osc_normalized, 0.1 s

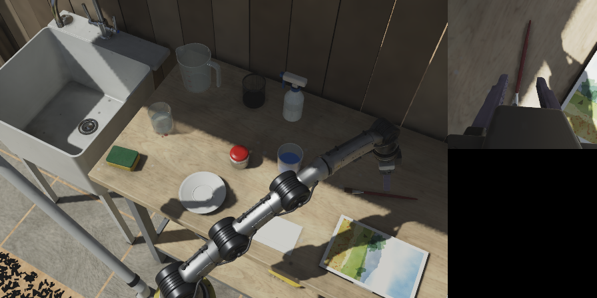R 558 -366 100, 9 -22 -97, -91 -41 1, 42. Camera -235 -322 1293, 47 30 -83, 48 -88 -5

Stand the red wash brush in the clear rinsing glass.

[-0.003, -0.007, -0.026, -0.010, -0.010, -0.023, -0.05]
